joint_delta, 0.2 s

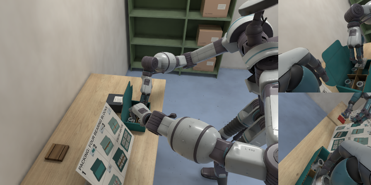R joints 61 29 -47 108 65 -76 -37, 635 24 118, 17 0 -99, 1 100 0, 24, tips 22 35 153, 30 78 154, 5 80 155. L joints 90 83 -84 116 116 -24 -35, 623 301 225, 19 -33 -92, -65 66 -38, 29, tips 22 -33 153, 30 -83 154, 6 -83 154. Torso joints 500. Base. Camera 493 1080 1018, 13 -78 -61, -99 -16 -1

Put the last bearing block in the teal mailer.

R491502496493505505486485t501516496i500491497m501492497 L500500500500501500499501t500500500m500501500 B500500500
